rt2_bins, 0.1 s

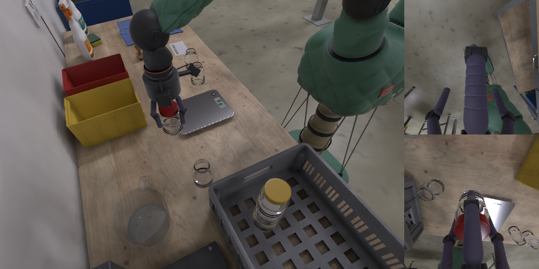R 52 -822 1070, 0 0 -100, -71 -71 0, 60. L 555 -105 1167, 0 0 -100, 0 -100 0, 102. Camera 489 -896 1520, -59 22 -78, 42 91 -6

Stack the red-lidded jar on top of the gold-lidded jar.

0 145 134 135 128 128 128 150 128 128 128 128 128 128 0
